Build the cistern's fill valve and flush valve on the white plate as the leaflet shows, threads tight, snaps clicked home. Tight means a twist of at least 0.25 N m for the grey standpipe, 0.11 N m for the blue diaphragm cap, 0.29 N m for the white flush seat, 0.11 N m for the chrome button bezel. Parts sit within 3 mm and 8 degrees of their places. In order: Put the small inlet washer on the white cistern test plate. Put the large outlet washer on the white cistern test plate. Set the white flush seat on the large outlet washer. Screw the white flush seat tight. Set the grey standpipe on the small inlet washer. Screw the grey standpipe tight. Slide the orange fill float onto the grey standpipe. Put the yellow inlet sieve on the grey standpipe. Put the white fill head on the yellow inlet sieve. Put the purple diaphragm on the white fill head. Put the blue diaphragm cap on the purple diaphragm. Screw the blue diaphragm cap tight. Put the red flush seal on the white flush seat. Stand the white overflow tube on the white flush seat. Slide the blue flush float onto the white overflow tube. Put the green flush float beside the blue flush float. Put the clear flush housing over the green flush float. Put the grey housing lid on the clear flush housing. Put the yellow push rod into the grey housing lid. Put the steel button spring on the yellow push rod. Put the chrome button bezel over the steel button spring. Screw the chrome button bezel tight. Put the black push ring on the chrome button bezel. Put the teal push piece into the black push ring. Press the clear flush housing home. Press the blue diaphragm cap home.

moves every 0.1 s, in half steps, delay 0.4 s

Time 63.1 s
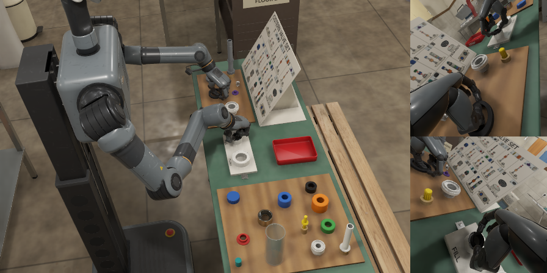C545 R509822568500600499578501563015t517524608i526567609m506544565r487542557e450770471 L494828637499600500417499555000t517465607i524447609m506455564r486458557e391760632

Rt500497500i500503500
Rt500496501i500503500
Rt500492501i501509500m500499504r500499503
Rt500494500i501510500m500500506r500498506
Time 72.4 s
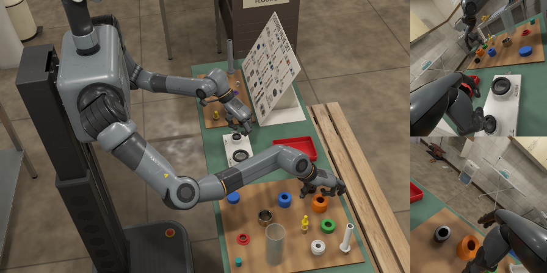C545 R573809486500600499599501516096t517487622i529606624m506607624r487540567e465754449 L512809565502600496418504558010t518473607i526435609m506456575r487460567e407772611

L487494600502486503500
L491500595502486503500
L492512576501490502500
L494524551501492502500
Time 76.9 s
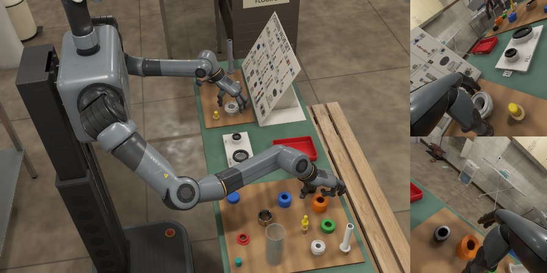C545 R573809486500600499599501516096t517487622i529606624m506607624r487540567e465754449 L506820612499600500408499539078t517500624i528404625m506406624r487460567e394766624

hold
hold
hold
hold
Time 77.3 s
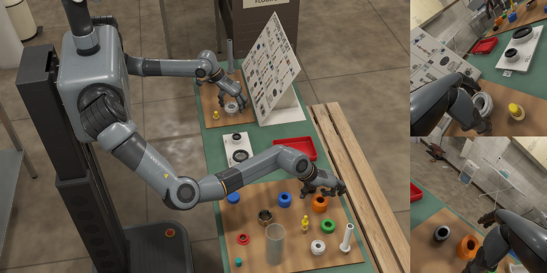C545 R573809486500600499599501516096t517487622i529606624m506607624r487540567e465754449 L506820612499600500408499539074t517498624i528406625m506408625r487460566e394766624

hold
Lt500496500i499506500m500504500
Lt500495500m500505500
Lt500495500i499506500m500505500
Lt500495500i499506500m500505500
Lt500495500i499506500m500505500
Li499506500m500505500
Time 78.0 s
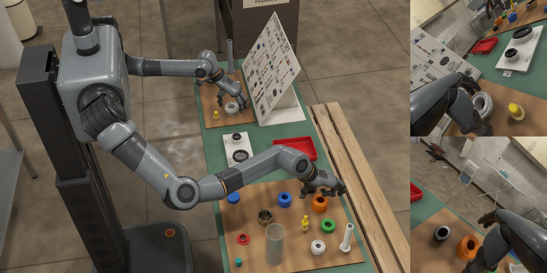C545 R573809486500600499599501516096t517487622i529606624m506607624r487540567e465754449 L506820612499600500408499539073t517498624i528409624m506408625r487460567e394766624

Lt500496500i499505500m500505500
Lt500496500i500505500m500505500
Lt500496500i500505500m500505500
Lt500501500i500499500m500505500
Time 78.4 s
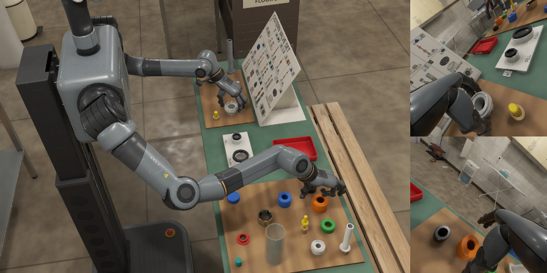C545 R573809486500600499599501516096t517487622i529606624m506607624r487540567e465754449 L506820612499600500408499539059t517492624i527417624m506415625r487460567e394766624

Li500499500m500505500
Lt500496500i500502500m500501500
Lt500487500i500506500m500503499r500500498
Lt501480498i499509499m500506498r500500497
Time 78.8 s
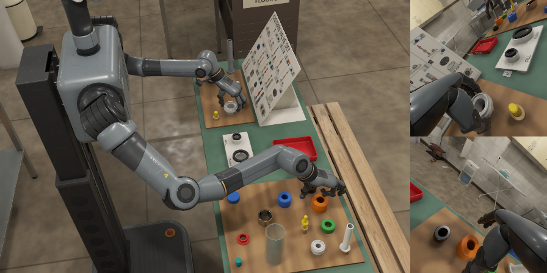C545 R573809486500600499599501516096t517487622i529606624m506607624r487540567e465754449 L506820612499600500408499539054t517491624i527420625m506421625r487460567e394766624

Lt501480498i499509499m500508498
Lt502480498i499511499m500510498r500500497
Lr500500497
hold
Lr500500497
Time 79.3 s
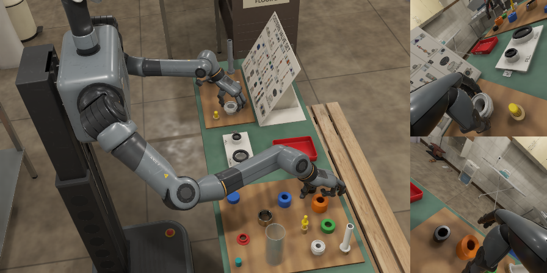C545 R573809486500600499599501516096t517487622i529606624m506607624r487540567e465754449 L506820612499600500408499539052t516489624i527421625m506421625r487460565e394766624

hold
hold
Lr500499497
hold
hold
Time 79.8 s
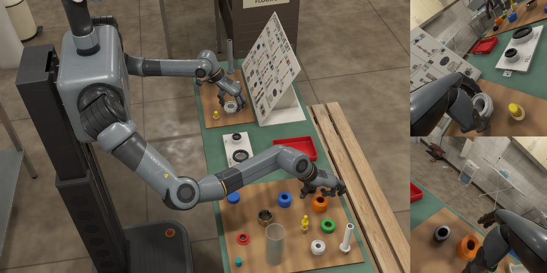C545 R573809486500600499599501516096t517487622i529606624m506607624r487540567e465754449 L506820612499600500408499539051t517489624i526421625m506421625r487460560e394766624

hold
Lr500499499
L500492500500498500500
L500476497e498502494
L501464484500492500500
L505464458500480500500
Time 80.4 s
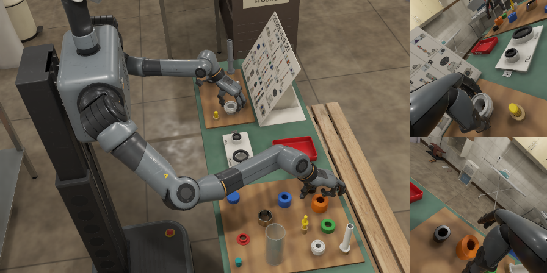C545 R573809486500600499599501516096t517487622i529606624m506607624r487540567e465754449 L506820612499600500408499539051t517489624i526421625m506421625r487459557e394766624

L506470435501470502500
L507474419501464502500
L507480409500462500500
L508484407502462499500
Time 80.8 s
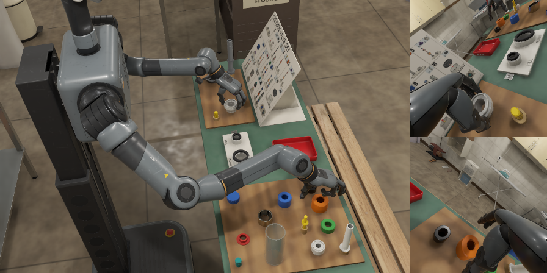C545 R573809486500600499599501516096t517487622i529606624m506607624r487540567e465753449 L506814610499600500406499535051t516489624i526421625m506421625r487458556e394768620

L508486407502462499500
L509484405500462500500e527516442
L512482406500462500500e540506477
L512482409500460500500e553500495
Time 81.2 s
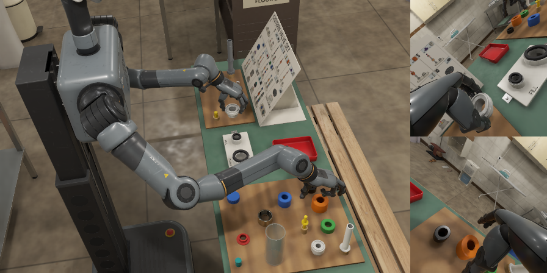C545 R573809486500600499599501516096t517487622i529606624m506607624r487540567e465753449 L507809593499600500400499509051t517489624i526421625m506421625r487458556e395775604

L509484408500460500500e564498497
L509486408500462500500e575496489
L509488408500462500500e580492478
L508494411500462500500e577488468
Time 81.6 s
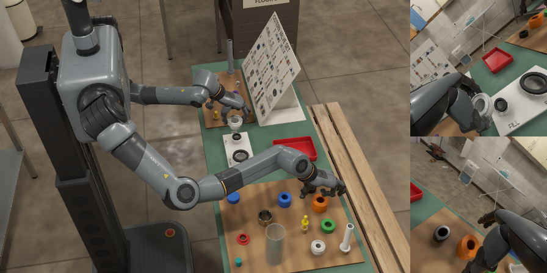C545 R573809485500600499599500516096t517487622i529606624m506607624r487540567e465754449 L508806575499600500401499484051t517489624i526421625m506421625r487458556e400777597

L504504426500468500500e561490462
L503516449498476501500e534494461
R498498501 L500518473498484501500
L500510490
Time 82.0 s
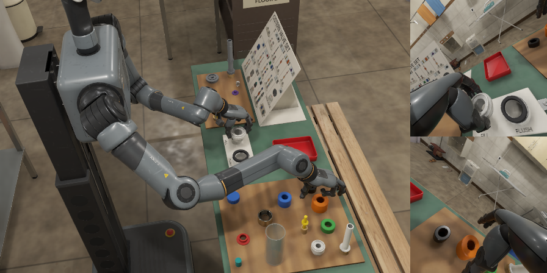C545 R573809486500600499599500516096t517487622i529606624m506607624r487540567e465753449 L510803556499600500410499456051t517489624i526421625m506421625r487458556e415776594

R500498503 L500502500499498498500
R500500500
L500500500
hold
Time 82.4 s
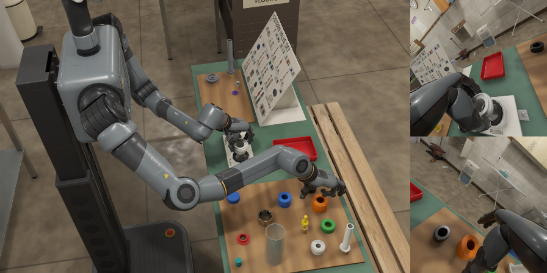C545 R573809485500600499599500516096t517487622i529606624m506607624r487540567e465754449 L510806544499600500421499439051t517489624i526421625m506421625r487458556e424774586

hold
hold
hold
hold
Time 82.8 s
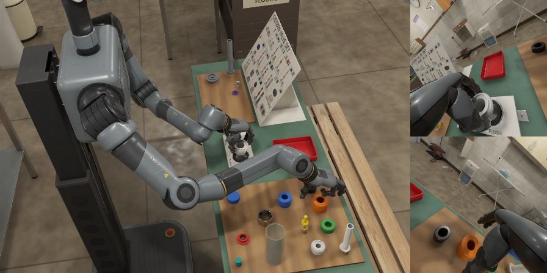C545 R573809486500600499599501516096t517487622i529606624m506607624r487540567e465754449 L510806544500600499421500438051t517489624i526421625m506421625r487458556e424774586

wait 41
L501510502498500501500t503480497m500509498r500499500
L501522502
L501524502
L500520500
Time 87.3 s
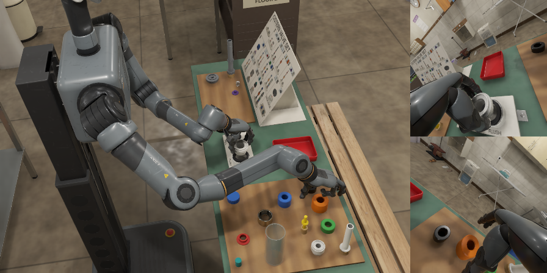C545 R573809486500600499599501516096t517487622i529606624m506607624r487540567e465754449 L510806543500600499421500438051t517489624i526421625m506421625r487458556e424774586

L500516500
L500514500
L500514500
L498516501
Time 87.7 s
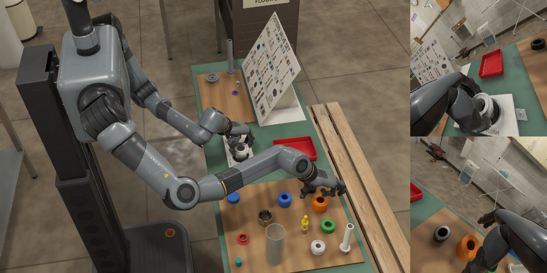C545 R573809486500600499599501516096t517487622i529606624m506607624r487540567e465754449 L510811544499600499421499438051t518489624i526421625m506421625r486457556e423774586

L498514501
L500512500
hold
L500502500t500480497
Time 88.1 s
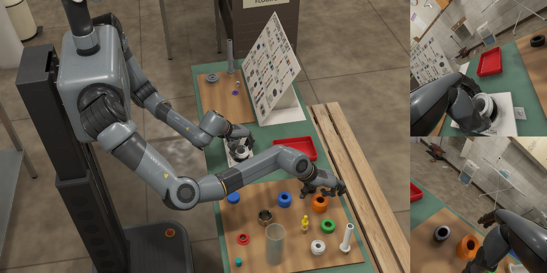C545 R573809486500600499599501516096t517487622i529606624m506607624r487540567e465754449 L511814544499600499421499438051t518489624i526421625m506421625r486457556e423774586

hold
hold
L500502500498500501500
hold
hold
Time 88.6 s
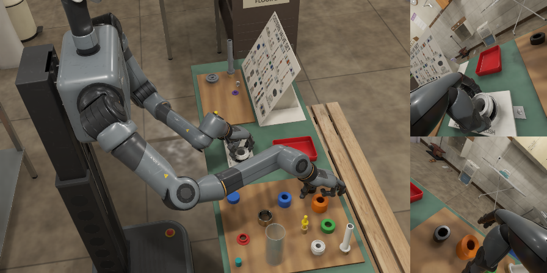C545 R573809486500600499599500516096t517487622i529606624m506607624r487540567e465754449 L510816544500600499421499438051t517489624i526421625m506421625r486457556e422775586

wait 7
L500500500500516500500e508496529
L500500500500536500500
L500500500498566501500
L500500500498594501500e500484600
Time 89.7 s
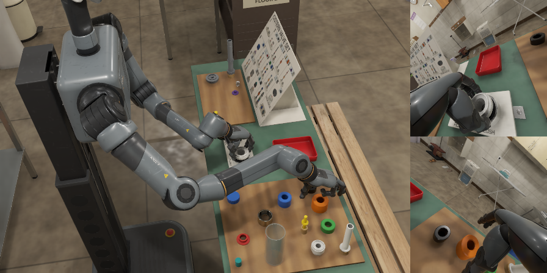C545 R573809486500600499599500516096t517487622i529606624m506607624r487540567e465754449 L511816544500600498421499438051t517489624i526421625m506421625r486457556e422775586

L499500498498608501500
L499500498498610501500
L499500498498610501500e543438599
L499502498498610501500
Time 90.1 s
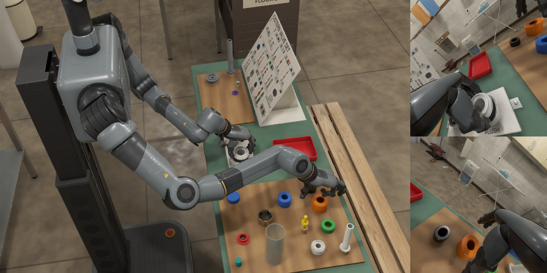C545 R573809486500600499599500516096t517487622i529606624m506607624r487540567e465754449 L511816543499600499402499480051t517488624i526421625m506421625r486457556e423773601

L499502498498606501500
L497500500498602501500
R500500500 L498502501500598503500
L498502501500596503500e583428493
